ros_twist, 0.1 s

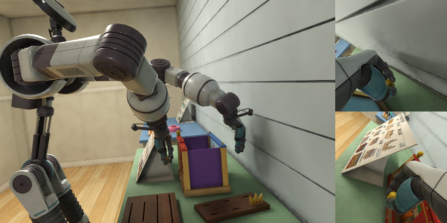R 493 -29 898, 8 -2 -100, 28 96 1, 9, tips 22 42 153, 30 73 154, 6 70 154. L 851 19 901, -6 -6 -100, -49 -87 8, 10, tips 21 -44 153, 30 -75 154, 6 -73 154. Base. Camera 474 -1225 1252, 4 99 -11, 100 -5 -9

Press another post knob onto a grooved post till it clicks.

right_twist: {linear: {x: -0.002, y: -0.027, z: 0.149}, angular: {x: 0.02, y: 0.04, z: -0.13}}
right_gripper: {position: 0.000}
right_thumb: {thumb_x: 0.000, thumb_y: 0.000, thumb_z: 0.000}
right_index: {index_x: 0.000, index_y: 0.000, index_z: 0.000}
right_middle: {middle_x: 0.000, middle_y: 0.000, middle_z: 0.000}
left_twist: {linear: {x: -0.026, y: 0.019, z: 0.159}, angular: {x: 0.04, y: -0.11, z: 0.12}}
left_gripper: {position: 0.000}
left_thumb: {thumb_x: 0.000, thumb_y: 0.000, thumb_z: 0.000}
left_index: {index_x: 0.000, index_y: 0.000, index_z: 0.000}
left_middle: {middle_x: 0.000, middle_y: 0.000, middle_z: 0.000}
cmd_vel: {linear: {x: 0.000, y: 0.000}, angular: {z: 0.00}}
